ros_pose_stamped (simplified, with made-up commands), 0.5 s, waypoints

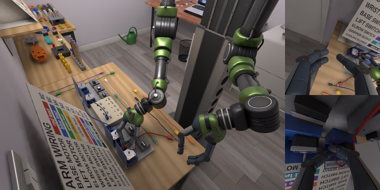R 563 116 867, 70 40 -60, -53 84 -6, 0, tips 0 -4 143, 12 -2 143, -12 15 149. L 463 339 1017, 59 -2 -81, 25 -94 21, 19, tips 0 18 145, 12 -18 146, -12 -17 146. Base. Camera 722 448 1502, -43 -58 -70, -81 58 2
right_pose: {position: {x: 0.5632, y: 0.1157, z: 0.8672}, orientation: {x: -0.261, y: 0.854, z: 0.099, w: 0.439}}
right_gripper: {position: 0.0000}
right_thumb: {thumb_x: 0.0000, thumb_y: -0.0043, thumb_z: 0.1430}
right_index: {index_x: 0.0115, index_y: -0.0023, index_z: 0.1429}
right_middle: {middle_x: -0.0115, middle_y: 0.0150, middle_z: 0.1487}
left_pose: {position: {x: 0.4634, y: 0.3393, z: 1.0167}, orientation: {x: 0.937, y: 0.155, z: 0.306, w: 0.060}}
left_gripper: {position: 0.0189}
left_thumb: {thumb_x: 0.0000, thumb_y: 0.0185, thumb_z: 0.1454}
left_index: {index_x: 0.0115, index_y: -0.0180, index_z: 0.1465}
left_middle: {middle_x: -0.0115, middle_y: -0.0171, middle_z: 0.1463}
base: {forward: 0.0000, left: 0.0000, turn_left: 0.000}

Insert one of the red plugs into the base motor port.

right_pose: {position: {x: 0.5633, y: 0.1052, z: 0.8618}, orientation: {x: -0.261, y: 0.858, z: 0.090, w: 0.433}}
right_gripper: {position: 0.0006}
right_thumb: {thumb_x: 0.0000, thumb_y: 0.0162, thumb_z: 0.1305}
right_index: {index_x: 0.0115, index_y: -0.0132, index_z: 0.1368}
right_middle: {middle_x: -0.0115, middle_y: -0.0131, middle_z: 0.1348}
left_pose: {position: {x: 0.4643, y: 0.3383, z: 1.0166}, orientation: {x: 0.938, y: 0.155, z: 0.306, w: 0.060}}
left_gripper: {position: 0.0194}
left_thumb: {thumb_x: 0.0000, thumb_y: 0.0191, thumb_z: 0.1461}
left_index: {index_x: 0.0115, index_y: -0.0183, index_z: 0.1466}
left_middle: {middle_x: -0.0115, middle_y: -0.0179, middle_z: 0.1469}
base: {forward: -0.0004, left: 0.0004, turn_left: 0.000}
